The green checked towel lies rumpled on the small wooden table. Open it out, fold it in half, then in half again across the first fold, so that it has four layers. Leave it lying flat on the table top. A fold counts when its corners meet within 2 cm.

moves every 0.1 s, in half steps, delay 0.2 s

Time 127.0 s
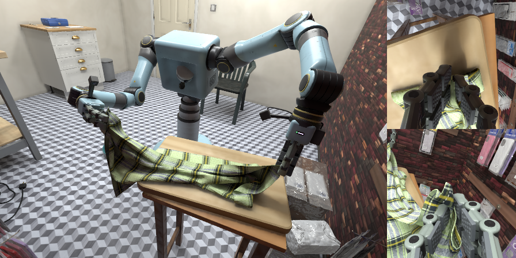C533 R441573368572500431435467432003e428600476 L569583337486596476449472419002e594508428

R502442496515494485500 L519408491489474506500
R503442497514494487500 L516410494490480504500
R505444498514496488500 L514414497492486503500
R504442500511498489500 L513416499
R504440500511498489500 L513416499499496502500
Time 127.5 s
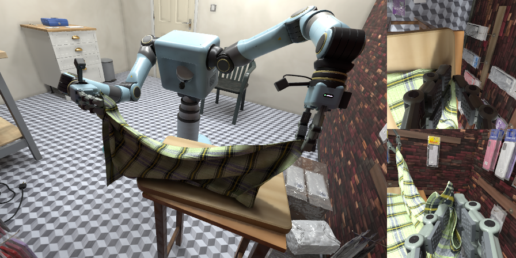C533 R442559366576500435436486425003e424591471 L573560335487592462471460413002e598503435

R504442500511496489500 L513416501499496502500
R506446500510496491500 L511422500498496499500
R504466502507498494500 L506450500
L502482501
R500498500
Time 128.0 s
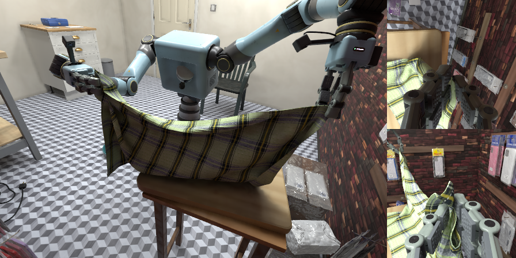C533 R443543366578500437437499422003e423583468 L577537335488591460475458413002e592495436

R500498500
hold
hold
hold
hold
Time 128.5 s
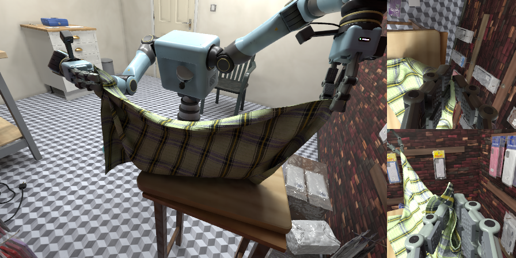C533 R443543366578500437437500422003e423583468 L577537335488591460475458413002e592495436

hold
hold
hold
hold
hold
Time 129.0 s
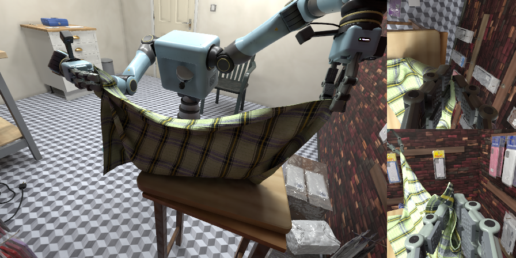C533 R443544366578500437437500422003e423583468 L577537335488591460474458413002e592495436

hold
hold
hold
hold
hold
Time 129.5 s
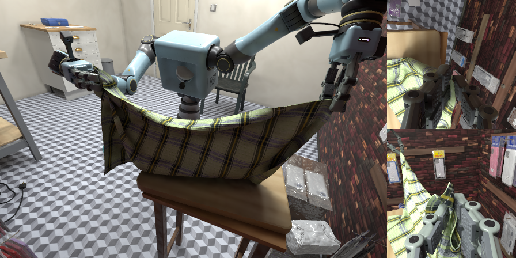C533 R443544366578500437437500422003e423583468 L577537335488591460474458413002e592496436

hold
hold
hold
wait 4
R504482521500498500500 L506464511
R509464541 L510432522
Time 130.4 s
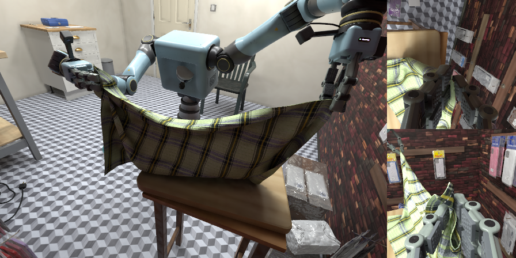C533 R443544366578500437437500422003e423583468 L577537335488591460474458413002e592496436

R511454550500496500500 L511414531
R511458550500494500500 L512420529
R513462551500494500500 L515428532
R515462558501494498500 L517436542502500501500
R519464564501492498500 L518444551503502499500
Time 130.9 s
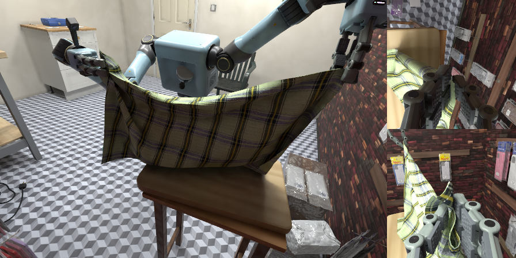C533 R446534378579500439439499421003e424586469 L580518342488591460475458413002e590490441

R520470567500490500500 L518452555505502498500
R521476568500490500500 L519462558507500499500
R521478569500492500500 L519470562507498499500
R521482568500492500500 L519478562507500499500
R520488565500490500500 L518484562507500499500
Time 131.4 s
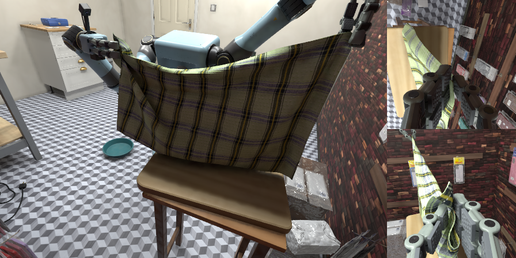C533 R451527394583500444444500417003e426590470 L585506355489592463474461412002e594487450

R519494562500490500500 L518494560507500499500
R519496562500492500500 L518498562507500499500
R519498562500492500500 L518498562507500499500
R518498560500492500500 L516500559507500499500
R511500537 L511502537505500498500
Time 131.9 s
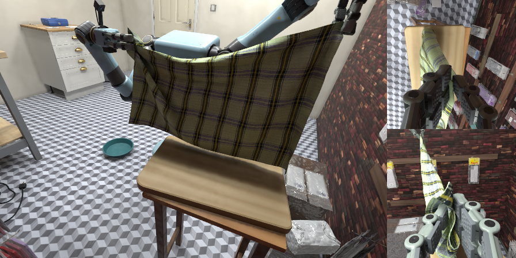C533 R456524413586500449449500414003e429595473 L590503373490594468473466410002e603489460

hold
R500500500
hold
R499498502500498500500
hold
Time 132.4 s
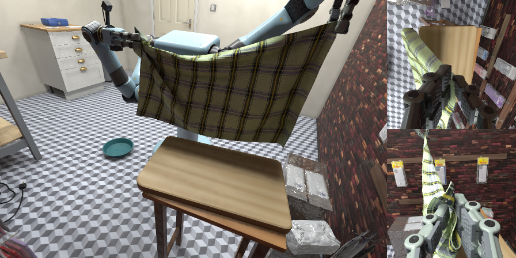C533 R458525418587500451451500413003e430596473 L591504378491595470473469409002e605491462

hold
L499498502
hold
hold
hold
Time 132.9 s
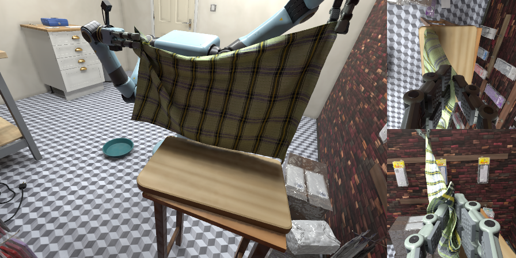C533 R458524418588500452452500412003e429596473 L591504378491595470473469409002e605491462

hold
hold
hold
hold
hold
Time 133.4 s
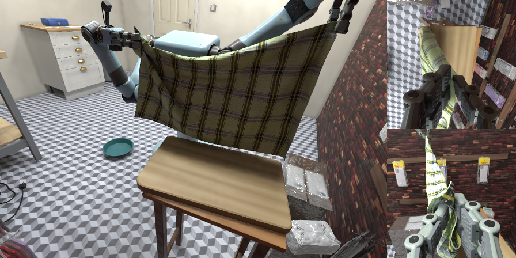C533 R458524418588500452452500412003e429596473 L591504378491595470473469409002e605491462

hold
hold
hold
hold
hold
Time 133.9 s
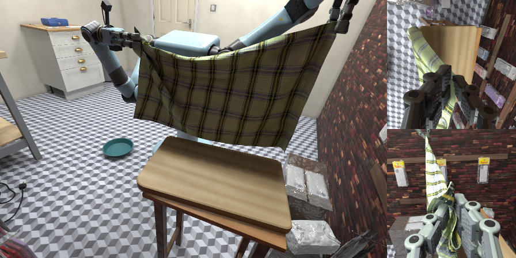C533 R458524418588500452452500412003e429596473 L591504378491595470473469409002e605491462

hold
hold
hold
hold
hold
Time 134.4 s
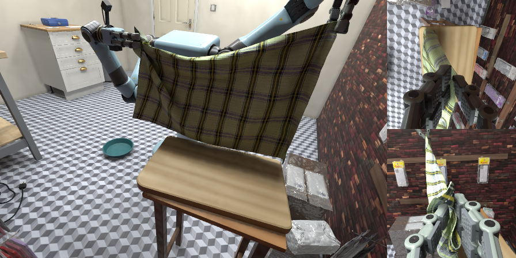C533 R458524418588500452452500412003e429596473 L591504378491595470473469409002e605491462

hold
hold
hold
hold
hold
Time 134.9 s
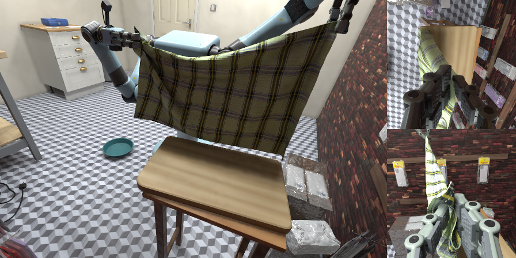C533 R458524418588500452452500412003e429596473 L591504378491595470473469409002e605491462

R491516501500502500500 L491518501
R481534499 L481536499
R476540494501504498500 L477542493
R474538489503504499500 L477538488
R474534478505504498500 L476534479
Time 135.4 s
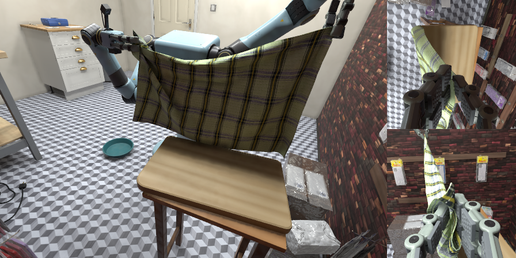C533 R455529417587500450450500413003e428600477 L589509377491595470473469409002e608494462

R471530466506504496500 L476532468
R471528460509506495500 L474528459
R473524456509506495500 L475524457
R474522454509506495500 L475522457
R474522454509506495500 L476524455
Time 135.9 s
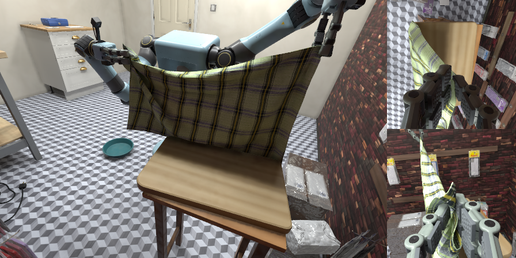C533 R448538409585500447447507416003e424603479 L582518369491595471473469409002e605493456

R474522454507506494500 L476522453
R476522453506506496500 L478520454497498501500
R477520451506506496500 L479520452495498502500
R479518452506508496500 L480520450495500502500
R480518450506508496500 L482518449495500502500
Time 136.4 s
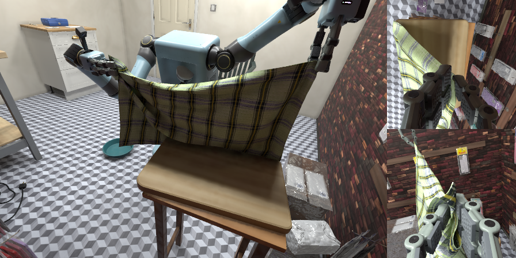C533 R441544396582500443444514419003e420600478 L576525356491595470474469409002e597490448

R482518451505506498500 L482516449493500501500
R482516451503506497500 L482516449493500501500
R483516454503506497500 L483516454493500501500
R488510471 L488510471
hold
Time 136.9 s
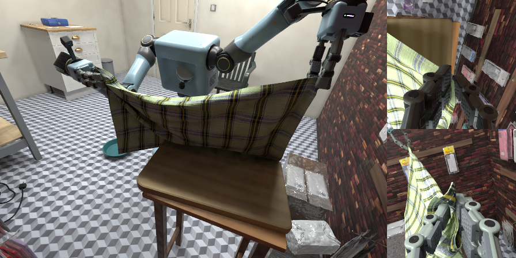C533 R436549382579500439440520422003e418595476 L571530342490593466474464410002e588490439

R501496503500502500500
hold
L500500500
hold
hold
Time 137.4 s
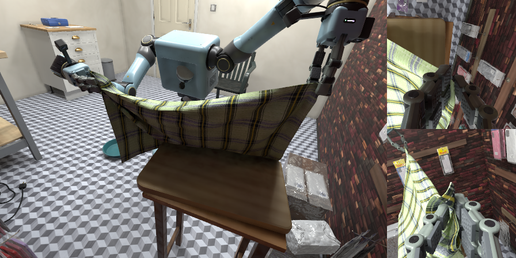C533 R435550380578500438439520424003e418595475 L570531340490593464474463411002e587490438

hold
hold
hold
hold
hold
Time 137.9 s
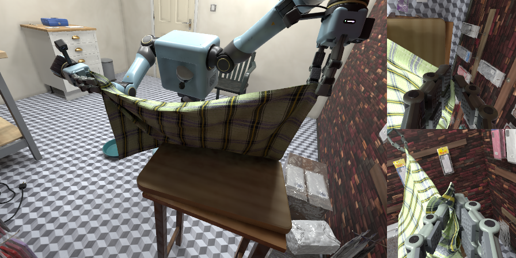C533 R435550380578500438439521424003e418595475 L569531340490593464474463411002e587490438

hold
hold
hold
hold
hold
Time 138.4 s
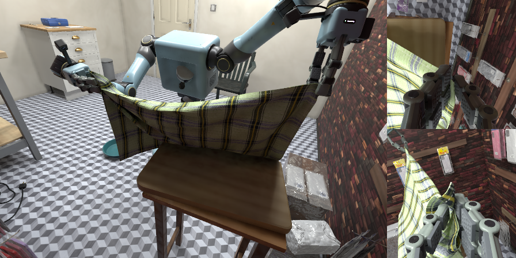C533 R435550380578500438439521424003e418595475 L569531340490593464474463411002e587490438

hold
R494516482501502498500 L496516483497500501500
R491532466503506497500 L491532466
R487540458503508497500 L486542455497500501500
R487538460503508499500 L487540458495500502500
R488538462503506499500 L488538460493500501500
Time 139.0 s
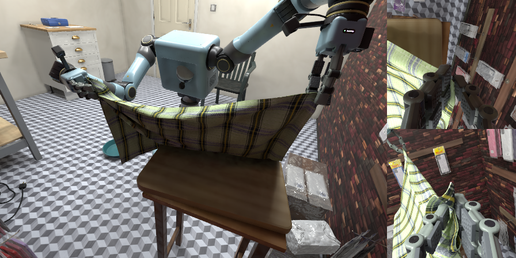C533 R432557372576500435437523426003e418594475 L567538332489592463474461412002e584492433

R488540460503506499500 L489538459495500502500
R487540460502508496500 L487540458495500502500
R487538460502508496500 L487540458495500502500
R488538462503508499500 L489538459495500502500
R487534464503508499500 L490534461496500500500
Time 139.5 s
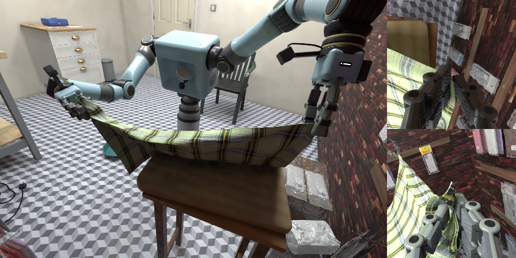C533 R430567362573499431434525430003e417590473 L564548322487591460474458413002e578498425

R492522477 L493520475
hold
R499498502 L501496503
hold
hold
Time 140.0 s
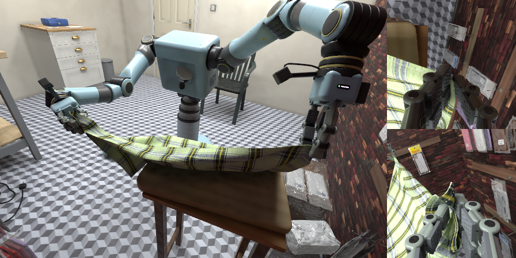C533 R428572357570499429431526432003e417586471 L563553317487590458474456414002e574501420

hold
hold
hold
hold
hold
hold
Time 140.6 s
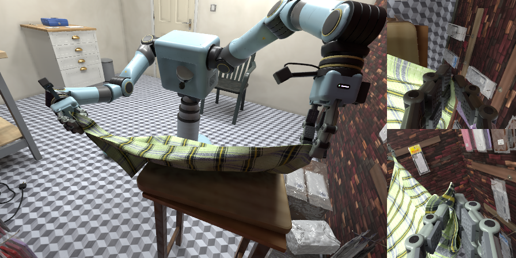C533 R428572357570499429431526432003e417586471 L563553316487590458474456414002e574501420

hold
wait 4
R495490485500508500500 L497490486490500498500
R491480470501514503500 L493482471481500494500
R489476465501518503500 L492478466477500493500
R487476469500518500500 L494478467479500493500
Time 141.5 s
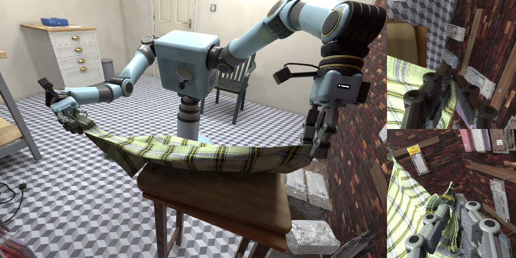C533 R427571355568500426429526435003e417584470 L562552314488588454473453416002e573501420

R493486482500512500500 L498484480486500496500
hold
R500498500
hold
hold
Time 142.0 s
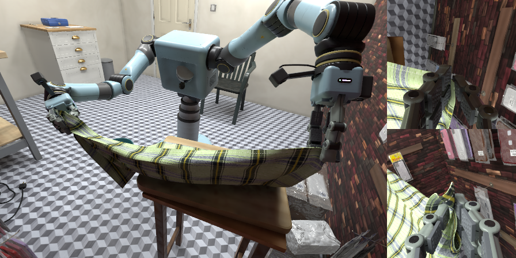C533 R425567349560501420423526442003e418582469 L561549309492582444471444422002e572500420

hold
hold
hold
hold
hold
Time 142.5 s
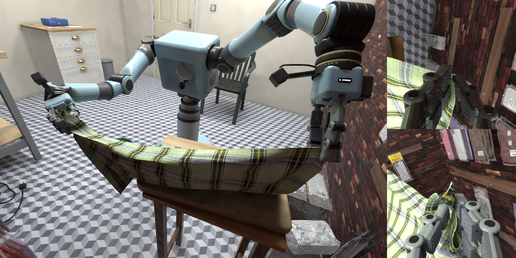C533 R425567349560501420423526442003e418582469 L561549309492582444471444422002e572500420

hold
hold
L499498502
hold
hold
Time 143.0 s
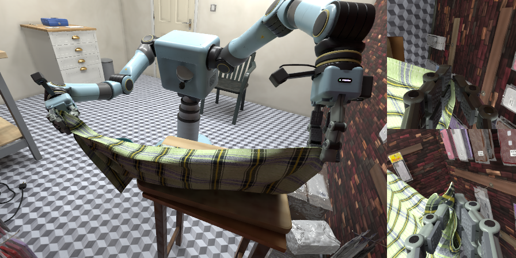C533 R425567349560501420423526442003e418582469 L561549309492582444471444422002e572500420

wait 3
R502516512492498510500 L505526513506500500500
R501534524483496521500 L510552528514500504500
R503540529479496524500 L512560538518498503500
R506534533479494524500 L513552542518498503500
R506530537478494526500 L513546551517500501500
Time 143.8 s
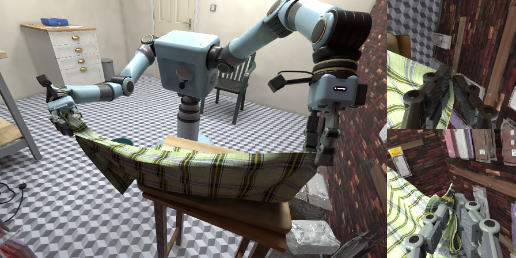C533 R425572352561500421422513439003e418589472 L563557312491586449472449419002e576501421

R507526540478492526500 L517542557518500499500
R508520542477492523500 L518536562518500499500
R507518544477492523500 L519534562519500497500
R508518542479492524500 L519534564520500498500
R508518542479492524500 L519534562519500497500
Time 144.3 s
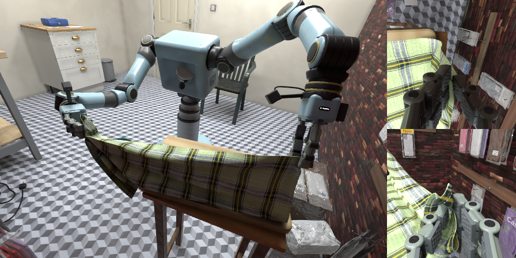C533 R427580364566499425427480435003e420600478 L567570328491593465472464411002e586502426

R510518543477494523500 L519536562519498497500
R511520541477494523500 L518538560519498495500
R512524540477494523500 L517540557519500495500
R510526539477494525500 L516542555518500494500
R510526539475494524500 L516544555517500496500
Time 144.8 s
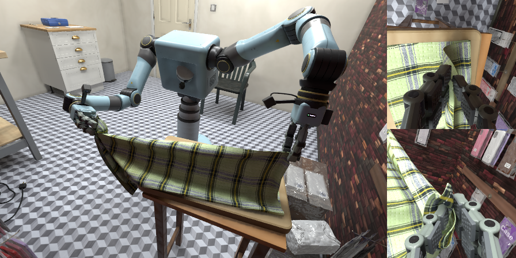C533 R430586375570500429438451439003e423609485 L572580344495598481472480406002e597507430

R508526538475494522500 L517544553517500496500
R508528534478496521500 L516544546515500495500
R507526529481496520500 L512544538513500495500
R507528525481496518500 L509542530510500496500
R504530521482498516500 L507542525508500497500
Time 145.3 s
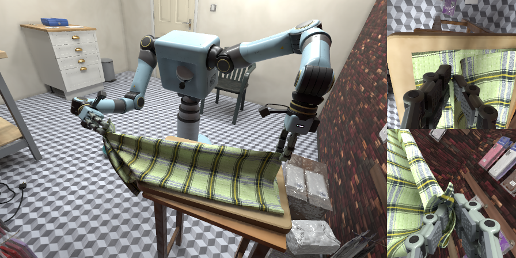C533 R432593384573500431451429448003e425616492 L576591356498600493472493404002e605516432

R505530519480498516500 L506544522507500499500
R504526517482498516500 L505542519505500498500
R502516512489498511500 L502526510503500499500
hold
hold
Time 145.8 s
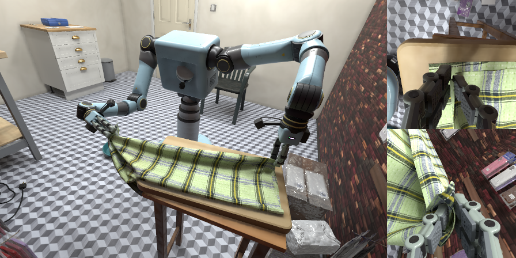C533 R433601389574500433464415460003e426619497 L578603362500600500471500404002e608522432

R500500500
hold
hold
hold
hold
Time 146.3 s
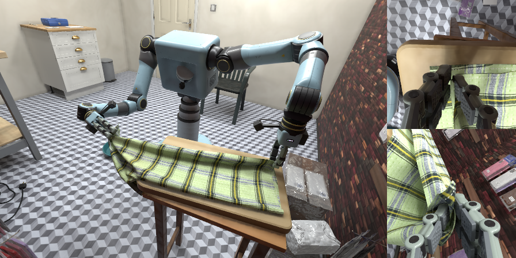C533 R433601389575500433465415461003e426619497 L578603362500600500471500404002e608522432

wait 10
R506528502509500493500
R513558505518500484500
R517570505521500481500
R519566501520500483500
R522562500520502483500
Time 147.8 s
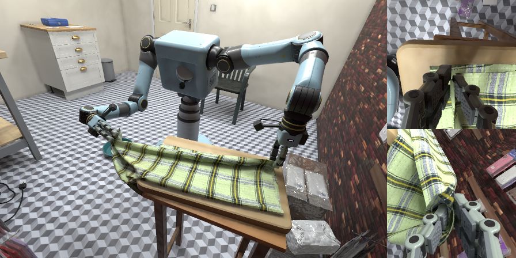C533 R436611390575500433457424452003e428621499 L578603362500600500471500404002e608522432

R524558499520502484500
R525556497520500484500
R526554496518500484500
R528554496517500485500
R528554496519500486500
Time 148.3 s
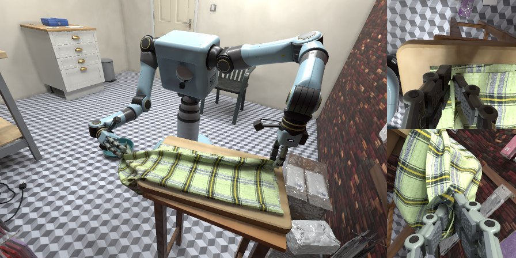C533 R442628389574499433446441440003e432622500 L578603362500600500471500404002e608522432

R526552496519500486500
R524548495516500487518
R516532498511500489500
R507516499508500492535
R502508501506500496500 L501498503
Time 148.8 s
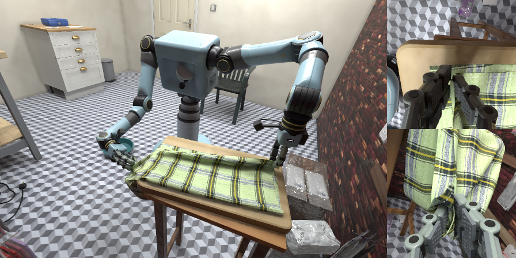C533 R449641388574500433439458433016e434621498 L578603362500600500471500404002e608522432

R500506500505500498533
R497504501505500498500
R491502505506500496527
R473498513513498490500
R453496519520496483520
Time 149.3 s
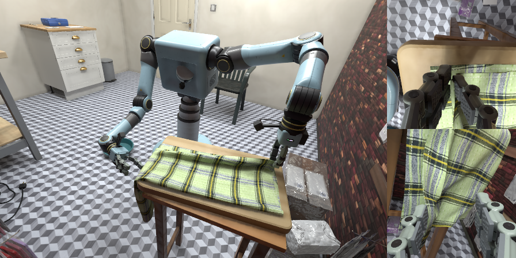C533 R449642388574500433438463431065e434621498 L578603362500600500471500404002e608523432

R440494525524496480500
R435494525525496478522
R435494525525496478500
R441496523524496480500
R463496515514496487500
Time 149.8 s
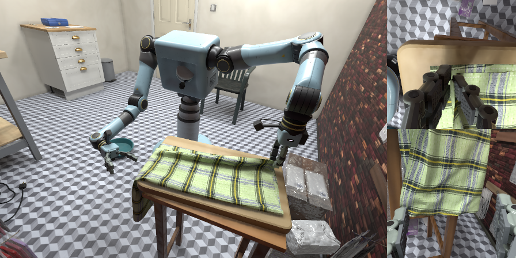C533 R433641394577500436436492423104e423620500 L578603362500600500471500404002e608523432

hold
hold
hold
hold
hold
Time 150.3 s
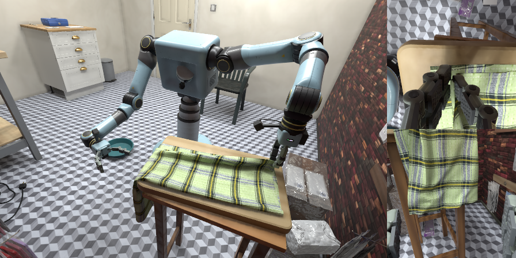C533 R428641396578500437437501422104e419619500 L578603362500600500471500404002e608522432

hold
hold
hold
hold
hold
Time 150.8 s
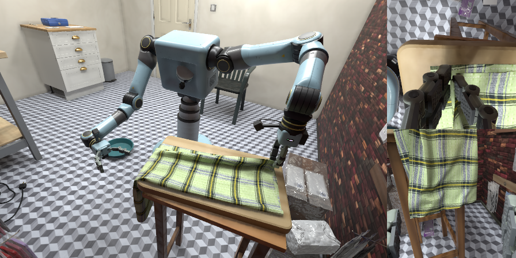C533 R428641396578500437437500422104e419619500 L578603362500600500471500404002e608522432

hold
hold
hold
hold
hold
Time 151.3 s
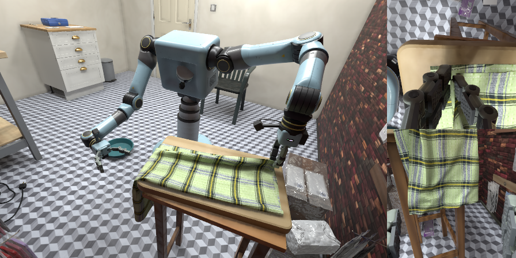C533 R428641396578500437437500422104e419619500 L578603362500600500471500404002e608522432

hold
hold
hold
hold
hold
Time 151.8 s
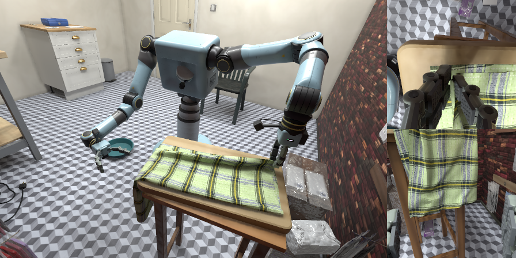C533 R428641396578500437437500422104e419619500 L578603362500600500471500404002e608522432

hold
hold
hold
hold
hold
